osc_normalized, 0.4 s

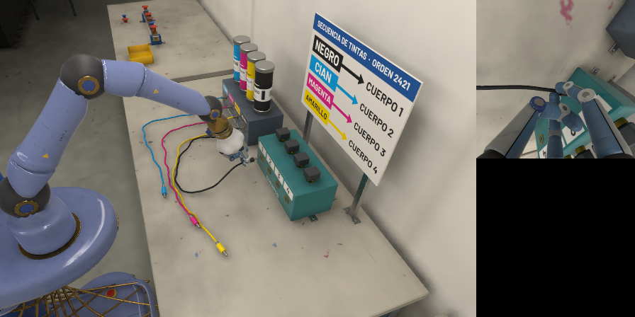R 658 76 926, 41 0 -91, 91 0 41, 16, tips 0 28 100, 9 2 148, -9 3 147. Camera 376 -669 1673, 25 69 -68, 94 -33 1

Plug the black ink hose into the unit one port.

[0.073, -0.026, 0.008, 0.000, 0.000, 0.000, 0.98, 0.000, 0.000, 0.000, 0.000, 0.000, 0.000, 0.000, 0.000, 0.000]
